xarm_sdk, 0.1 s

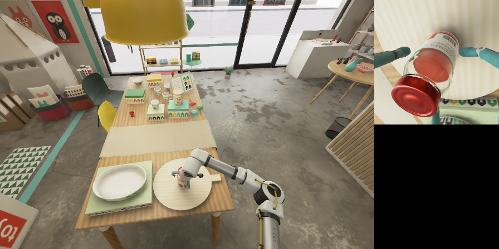R 647 -39 849, 32 14 -94, -68 72 -13, 94, tips 0 -57 199, 45 24 199, -46 24 199. Base. Head -7 43. Camera 185 -16 1768, 72 -9 -69, -12 -99 0
arm.set_servo_cartesian([647.5, -39.0, 849.0, -172.0, 19.1, -133.9])
arm.set_gripper_position(456)
arm.move_thumb(0.0, -56.9, 198.8)
arm.move_index(45.0, 24.4, 198.7)
arm.move_middle(-45.7, 24.0, 199.2)
base.move(0.0, 0.0, 0.0)
head.move(-6.9, 43.5)

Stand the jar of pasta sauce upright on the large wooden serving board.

arm.set_servo_cartesian([647.7, -38.9, 849.3, -172.0, 19.2, -133.9])
arm.set_gripper_position(572)
arm.move_thumb(0.0, -65.9, 199.8)
arm.move_index(55.1, 31.5, 199.6)
arm.move_middle(-55.7, 32.0, 200.2)
base.move(0.2, 0.0, 0.0)
